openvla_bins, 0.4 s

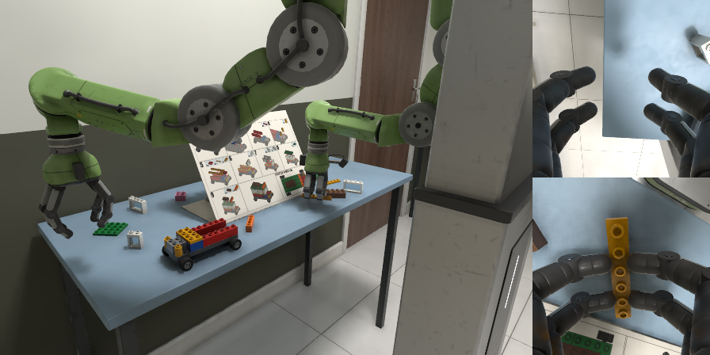R 153 64 1057, 0 95 31, -32 30 -90, 11, tips 18 -14 129, 18 12 129, -18 13 130, -18 -13 130. L -371 92 684, 0 95 31, 69 -22 69, 45, tips 19 31 147, 18 -30 147, -18 -31 147, -18 30 147. Base. Camera 413, 0 -95 -31

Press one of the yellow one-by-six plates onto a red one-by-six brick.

118 108 115 127 126 128 15 128 128 128 128 128 128 128 128 128 128 128 128 128 128 128 128 128 128 92 128 128 128 128 128 128 128 128 128 128 128 128 128 128 128
